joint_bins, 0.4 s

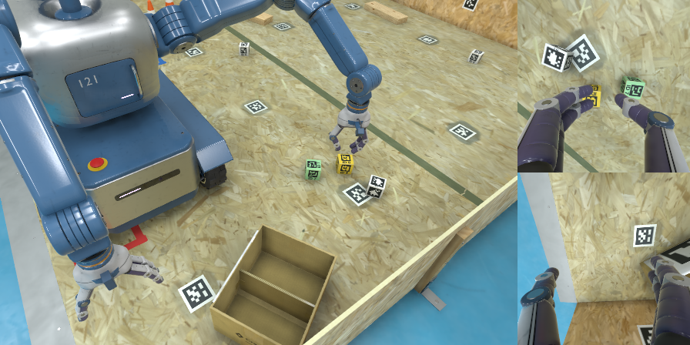R joints 135 -11 93 12 -41 -91, 558 -161 230, 0 0 -100, 0 100 0, 126, tips 0 -75 146, 12 74 147, -12 74 147. L joints 141 63 82 -57 -54 44, 457 579 176, 0 0 -100, -59 -81 0, 30, tips 0 24 146, 12 -23 147, -12 -22 147. Torso joints 19. Camera 946 -107 881, -56 40 -72, 57 82 1

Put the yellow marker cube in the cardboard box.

128 128 128 128 128 128 255 128 128 128 128 128 128 128 128 128 116 131 117 135 134 113 147 128 135 128 128 121 128 128 120 128 128
